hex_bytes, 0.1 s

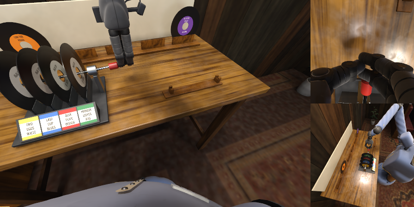R -108 223 381, 0 100 0, 33 1 -95, 0, tips 0 -6 174, 15 2 176, -15 2 176. Base. Head 8 50. Camera 1116, 0 77 64, 100 0 0

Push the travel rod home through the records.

7F07FB7F3800800800FFF800800800800800800800800800800800800800800
